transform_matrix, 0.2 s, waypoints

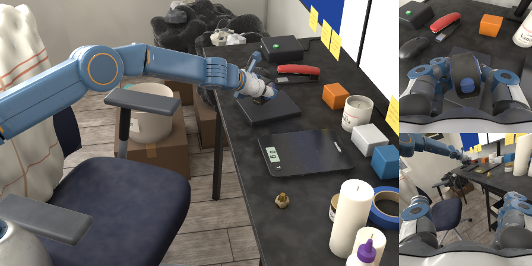R 387 -94 134, 42 90 -7, 84 -42 -35, 115, tips 0 -72 116, 15 70 117, -15 70 117. L 727 572 99, 72 44 -53, 52 -86 0, 27, tips 0 25 115, 15 -27 117, -15 -24 117. Camera 443 -481 759, 7 80 -60, 99 -12 -4
right matrix: 0.350 0.837 0.421 0.387 -0.090 -0.417 0.905 -0.094 0.932 -0.355 -0.071 0.134; gripper: 0.115; thumb: 0.000 -0.072 0.116; index: 0.015 0.070 0.117; middle: -0.015 0.070 0.117
left matrix: 0.456 0.518 0.724 0.727 0.278 -0.856 0.437 0.572 0.846 0.002 -0.534 0.099; gripper: 0.027; thumb: 0.000 0.025 0.115; index: 0.015 -0.027 0.117; middle: -0.015 -0.024 0.117

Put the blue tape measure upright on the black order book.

left matrix: 0.458 0.506 0.731 0.726 0.268 -0.863 0.429 0.582 0.848 -0.001 -0.531 0.078; gripper: 0.012; thumb: 0.000 0.013 0.110; index: 0.015 -0.014 0.111; middle: -0.015 -0.014 0.111
